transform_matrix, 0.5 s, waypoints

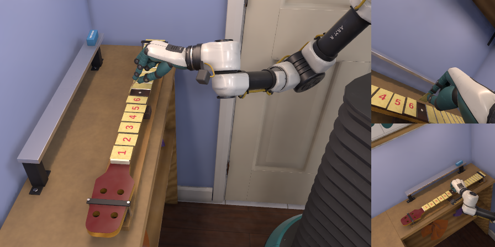R 521 -449 94, 55 -39 -74, 51 -54 67, 0, tips 15 39 124, 17 51 126, 6 44 68, -10 41 61, -21 40 56. Base. Camera 800 279 617, -37 -65 -66, -87 50 0
matrix: 0.664 0.508 0.548 0.521 0.741 -0.545 -0.393 -0.449 0.099 0.667 -0.738 0.094; gripper: 0.000; thumb: 0.015 0.039 0.124; index: 0.017 0.051 0.126; middle: 0.006 0.044 0.068; ring: -0.010 0.041 0.061; little: -0.021 0.040 0.056
base: 0.000 0.000 0.000

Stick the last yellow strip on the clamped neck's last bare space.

matrix: 0.679 0.597 0.427 0.518 0.729 -0.618 -0.296 -0.448 0.087 0.513 -0.854 0.085; thumb: 0.016 0.044 0.123; index: 0.018 0.047 0.124; middle: 0.006 0.044 0.069
base: 0.000 0.001 0.000
